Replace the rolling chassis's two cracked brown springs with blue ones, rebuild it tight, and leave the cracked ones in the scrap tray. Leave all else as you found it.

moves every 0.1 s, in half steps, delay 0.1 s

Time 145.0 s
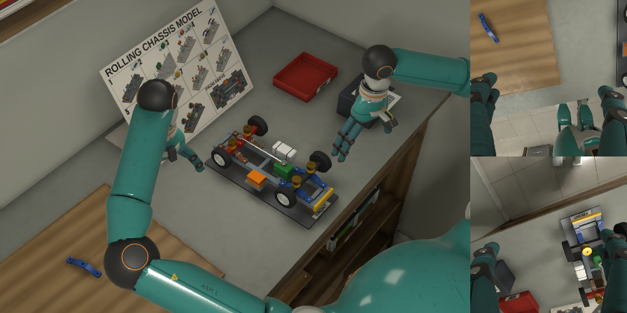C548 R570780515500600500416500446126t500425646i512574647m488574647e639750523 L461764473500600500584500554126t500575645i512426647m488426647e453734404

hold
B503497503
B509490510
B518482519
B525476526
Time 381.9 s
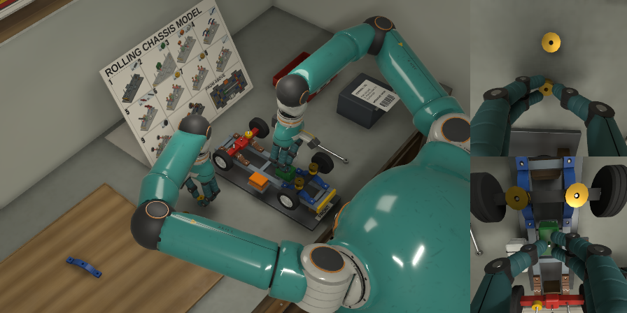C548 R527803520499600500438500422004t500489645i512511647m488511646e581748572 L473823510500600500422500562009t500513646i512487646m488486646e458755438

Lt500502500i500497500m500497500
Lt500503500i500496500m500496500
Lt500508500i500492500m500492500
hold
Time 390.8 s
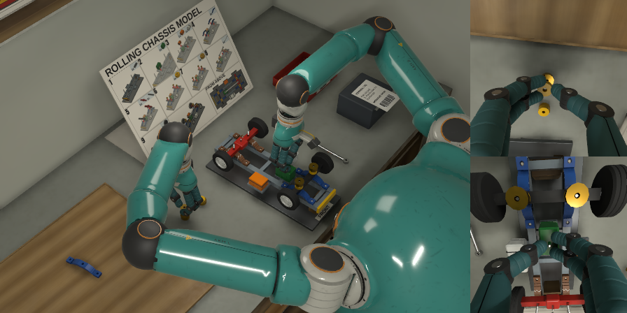C548 R527804520499600500438500422003t500490645i512511646m488508646e581748572 L463818499500600499422500562007t500512645i512489646m488486646e455752425

Rm500503501 L494520502
Ri500506503 L496520502
L498518502
Ri500506504m500504501 L498514504
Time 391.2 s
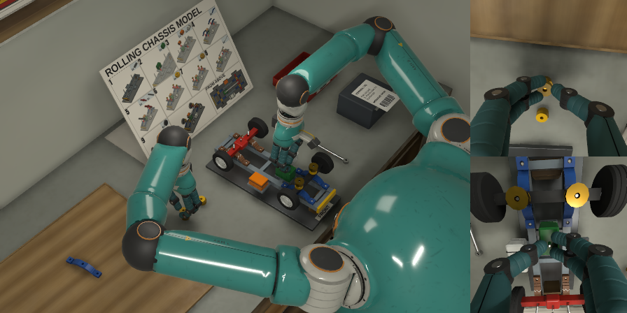C548 R527804520499600500438500422003t500490645i512511646m488509646e581748572 L462821499500600499422500562007t500512645i512489646m488486646e455754425

L500508502
L500504502
Rt500494503 Li500504498m500509496
hold
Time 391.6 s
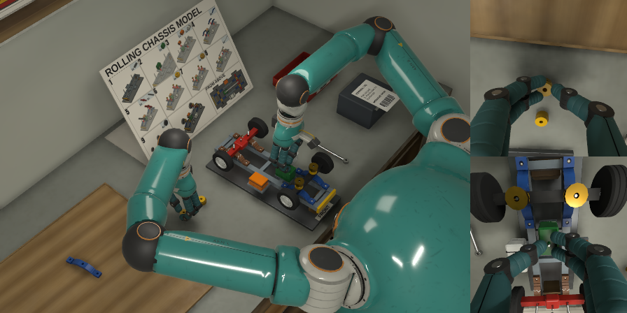C548 R526803520499600500438499422004t500489645i512510647m488511647e581748572 L462823499500600499422500562007t500512645i512489646m488486646e455755426

Lt500494498i500503499m500507498
Lt500498499i500501500m500502499
Lt500501500i500499500m500499500
Rm500501501 Lt500502500i500498500m500498500
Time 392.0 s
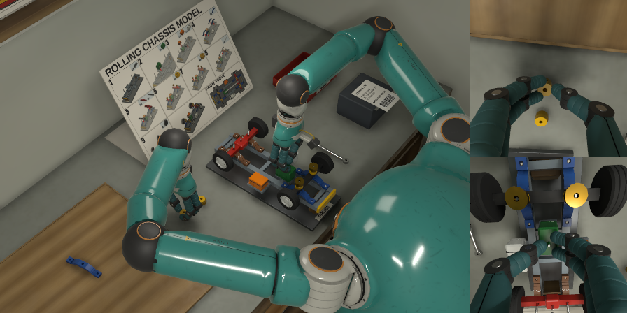C548 R526803520499600500438499422005t500489645i512510647m488511647e581748572 L462823499500600499422500562008t500512645i512489646m488486646e455755426

Lt500503500i500496500m500497500
Lt500504500i500495500m500496500
Ri500507503m500500501 Lt500513500i500487500m500488500
Li500488500m500490500
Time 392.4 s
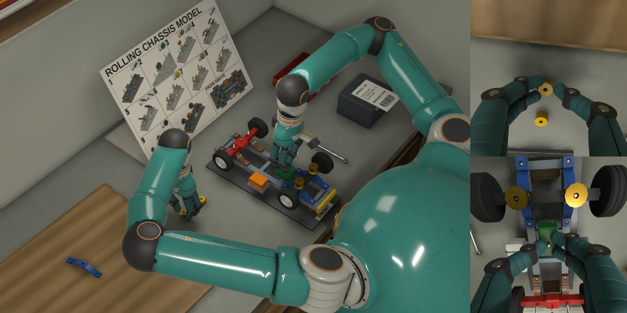C548 R526803520499600500438499422005t500489645i512510647m488511647e581748572 L462823499500600499422500562015t500515645i512485646m488482646e455755426

Lt500510500m500493500
hold
hold
L498498502
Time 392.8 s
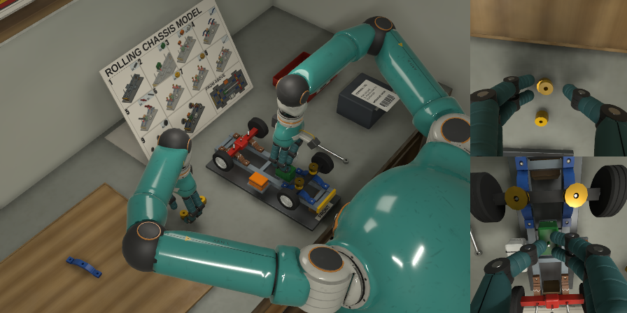C548 R526803520499600500438499421004t500489645i512510647m488511647e581748572 L462823499500600499422500562037t500528645i512474646m488473646e455755426

Rm500499500 L500492502
Rm500499500 L500472502
Rm500499500 L502450500
L502438500
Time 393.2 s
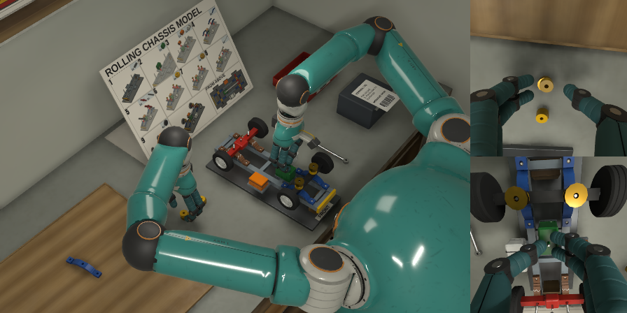C548 R526803520499600500438499421004t500489645i512510647m488511647e581748572 L462820499500600500422500562038t500528645i512473646m488473646e455754426

L506440503
Ri500508503 L516442519e509468517
L529446538
Rt500495502i500508502 L538448549
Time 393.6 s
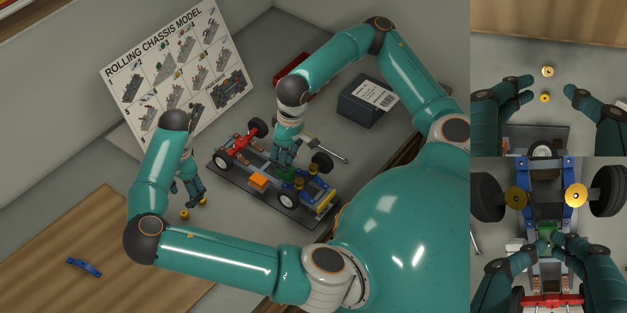C548 R526803520499600500438499421004t500489645i512510647m488511647e581748572 L464807500500600500422500562038t500528645i512473646m488473646e456748426

L540454551
L545468554
Rm500499500 L547482558
L549494562
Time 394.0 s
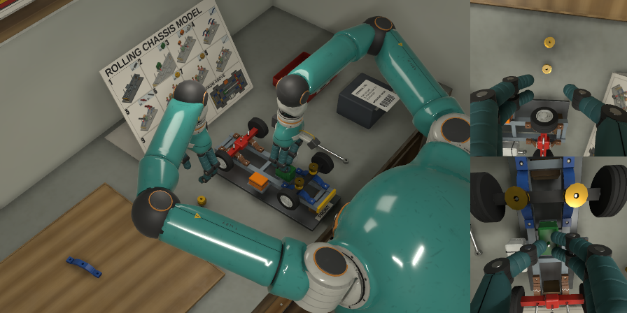C548 R526803520499600500438499421005t500489645i512511646m488511647e581748572 L473797511500600499422500562038t500528645i512473646m488473646e460743438

L551500564
Ri500507503 L551504564
Rm500498500 L551502564
L551502564
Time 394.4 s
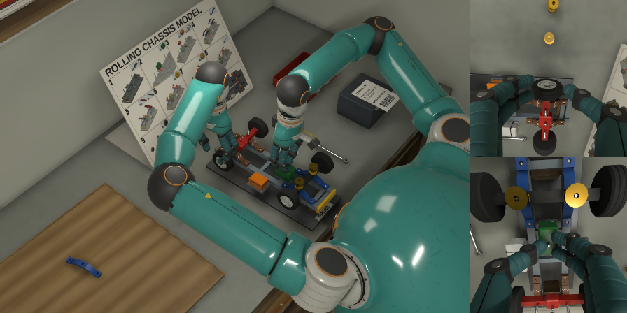C548 R526803520499600500438499421005t500489645i512511646m488511647e581748572 L485796524500600499422501562038t500528645i512473646m488473646e467743453

Ri500506503 L553504564
L549504560
L538506551
L521512530
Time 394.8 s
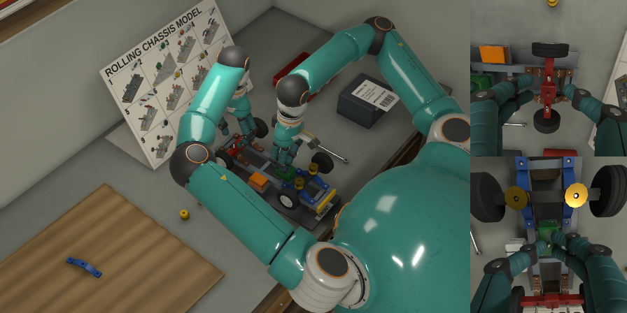C548 R526803520499600500438499421005t500489645i512511647m488511647e581748572 L496796538500600499422501562038t500528645i512473646m488473646e476744467

L505518512
L498516502
Rt500496503
hold
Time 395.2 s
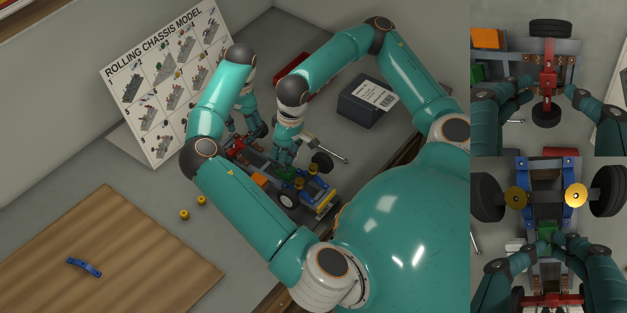C548 R526803520499600500438499421005t500489645i512511647m488511647e581748572 L499799542500600499422500562038t500528645i512473646m488473646e479745470

hold
L500510502
Rm500501500 L500520502
Ri500505502 L500526502
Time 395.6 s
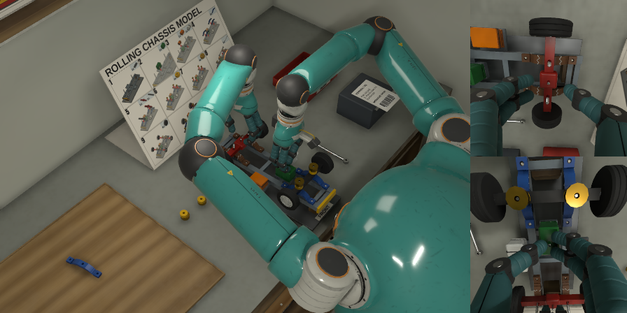C548 R527803520499600500438500422004t500490646i512512647m488509647e581748572 L499800542500600500422500562038t500528645i512473646m488473646e479746470

Ri500504502 L498526502
Rt500494502 L498524500
L498522500
L498514502
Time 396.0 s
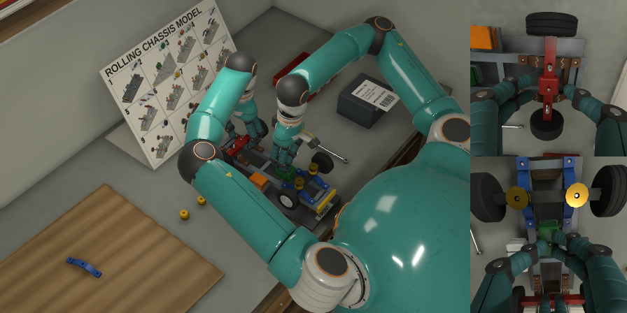C548 R527803520499600500438500422004t500490645i512512647m488510647e581748572 L499805542500600499422500562038t500528645i512473646m488473646e478748470

L498506502
hold
Ri500504502
Lt500496500i500503500m500504500
Lt500488500i500511500m500511500
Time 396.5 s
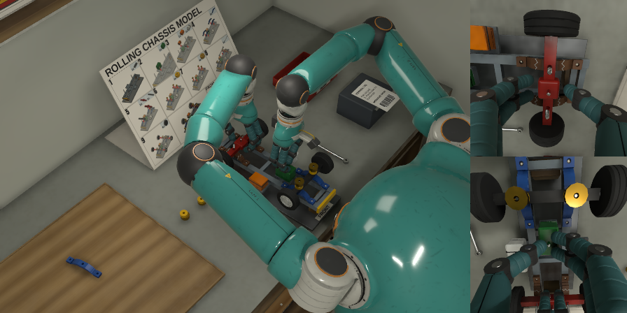C548 R526803520499600500438499422004t500489645i512511646m488510646e581748572 L499807542500600499422500562038t500528645i512473646m488473646e478749470

Ri500503503 Lm500511500
Lt500498500i500502500m500502500
Lt500491496i500506497m500506497
Lt500481491i500514494m500514494
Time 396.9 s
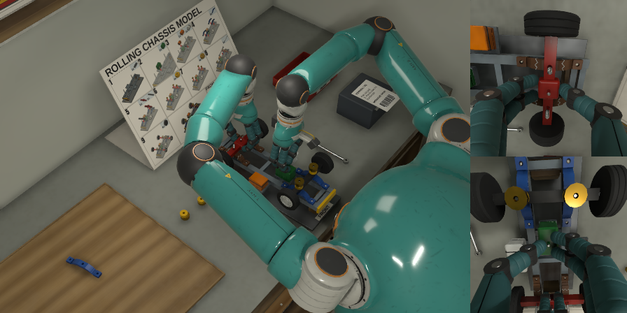C548 R526803520499600500438499422005t500488645i512510647m488510646e581748572 L499807542500600500422500562026t500522646i512479647m488479647e478749470

Lt500475488i500519493m500519493
Lm500518493
Lt500476489i500519493m500520493
Ri500504502
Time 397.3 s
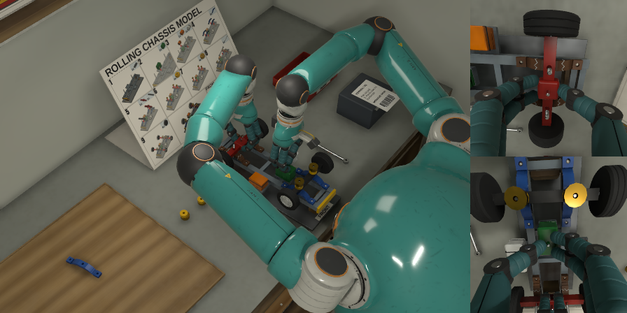C548 R526803520499600500438499422005t500488645i512510647m488510646e581748572 L499807542500600499422500562022t500519644i512480646m488480646e478749470

hold
hold
Rt500496502 L498498502
L498496502
L498496502e502490498
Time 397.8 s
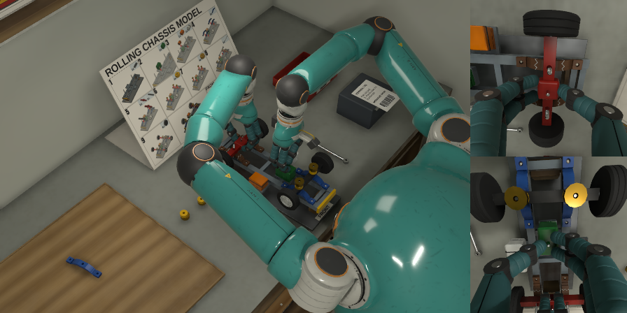C548 R526803520499600500438499422005t500488645i512510647m488510646e581748572 L499807542500600499422500562022t500519644i512480646m488480646e478749470

L498496502
hold
hold
Rt500496503 L498492502
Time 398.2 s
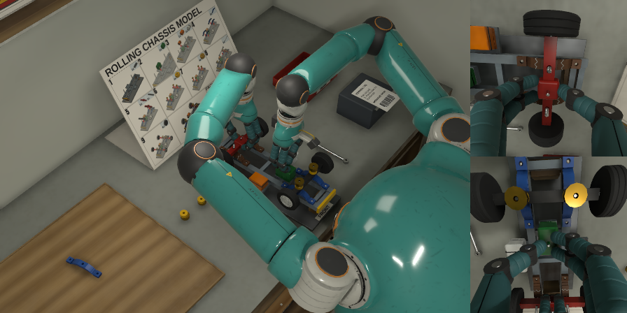C548 R526803520499600500438499422005t500489645i512511647m488510646e581748572 L499806542500600499422500562022t500519644i512480646m488480646e478748470

L500482502
L500478502
L498482500
L498482500
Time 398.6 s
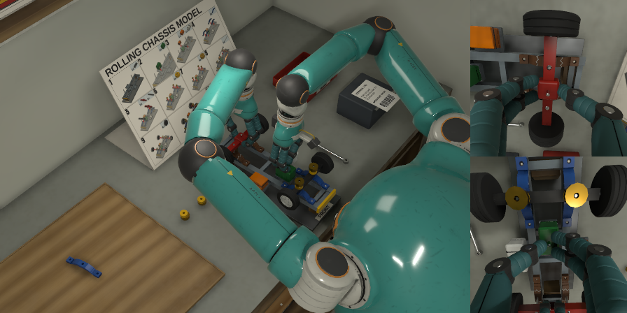C548 R526803520499600500438499422004t500489646i512511647m488510646e581748572 L499802542500600500422500563022t500519644i512480646m488480646e479746470

L498480502
Rt500495502 L498474502
L500468502
Ri500502501 L498462502
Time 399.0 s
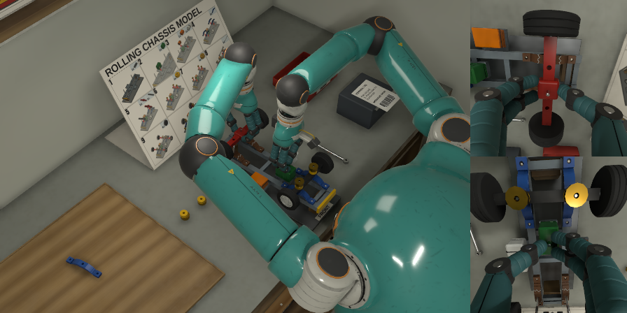C548 R526803520499600500438500422004t500489646i512511647m488510646e581748572 L499797542500600499422500562022t500519644i512480646m488480646e479744470

L498464502
L498478502
hold
hold
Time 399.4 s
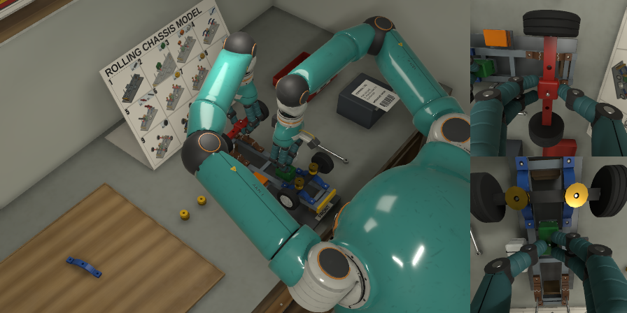C548 R526803520499600500438500422004t500489645i512511647m488510646e581748572 L499791542500600500422500562022t500519644i512480646m488480646e481741470

hold
R502510502t500485502i500511502m500510500 L478502472500512500500
R502496502t500480501i500516501m500515500 L457504443500526500500
R502484500i500517501m500511500 L444502430500530500500
R500476498t500497499m500505500 L446500430500532500500
